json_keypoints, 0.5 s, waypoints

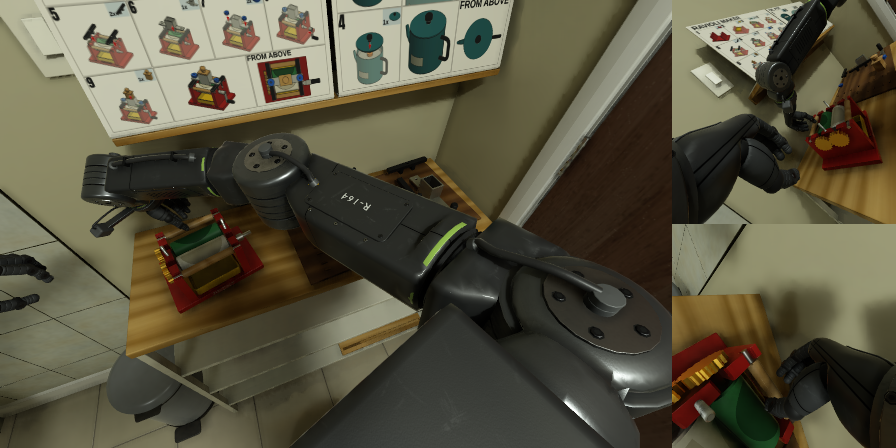R 657 -36 117, -21 -37 -91, 98 0 -22, 29, tips 13 16 105, 18 58 106, 3 58 106, -11 58 102, -23 60 92. L 568 184 199, 23 -39 -89, -45 77 -46, 20, tips 12 -23 104, 18 -56 105, 3 -55 105, -10 -56 102, -23 -58 92. Base. Head -38 50. Camera 116 -46 607, 51 -40 -76, -62 -79 0
{"right": {"points": [681.6, 7.9, 225.9, 633.0, -36.2, 122.5, 680.7, -36.4, 111.7], "thumb": [13.0, 16.2, 104.7], "index": [17.7, 57.7, 105.5], "middle": [2.9, 57.6, 105.6], "ring": [-10.8, 58.3, 101.7], "little": [-23.1, 59.7, 92.0]}, "left": {"points": [540.3, 231.3, 305.9, 559.4, 199.7, 190.0, 577.4, 169.2, 208.1], "thumb": [12.2, -23.0, 104.1], "index": [17.7, -55.5, 105.4], "middle": [3.4, -55.2, 104.8], "ring": [-10.5, -56.4, 102.2], "little": [-23.0, -57.8, 91.9]}, "base": [0.0, 0.0, 0.000], "head": [-0.664, 0.867]}

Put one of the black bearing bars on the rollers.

{"right": {"points": [635.0, -80.2, 258.2, 601.9, -133.4, 153.5, 643.9, -122.7, 144.2], "thumb": [12.9, 20.2, 104.7], "index": [17.7, 57.8, 105.5], "middle": [2.9, 57.7, 105.6], "ring": [-10.9, 58.4, 101.7], "little": [-23.0, 59.2, 91.9]}, "left": {"points": [540.2, 231.8, 305.6, 559.5, 200.0, 189.7, 577.6, 169.4, 208.1], "thumb": [12.3, -22.7, 104.2], "index": [17.7, -55.7, 105.4], "middle": [3.4, -55.4, 104.9], "ring": [-10.5, -57.1, 102.3], "little": [-23.0, -58.5, 91.6]}, "base": [-0.1, 0.1, 0.000], "head": [-0.662, 0.867]}
